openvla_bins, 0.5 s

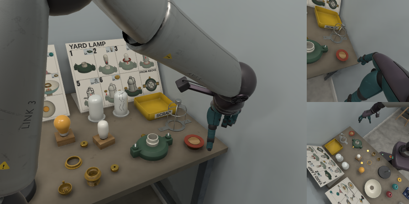R 162 85 629, -6 86 50, 32 -46 83, 96, tips 15 -12 123, 24 105 124, 6 106 125, -10 40 66, -22 39 60. Camera 558, 6 -86 -50

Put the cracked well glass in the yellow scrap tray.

105 113 149 130 119 122 255 128 128 128 128 128 128 128 128 128 128 128 128 128 128 128
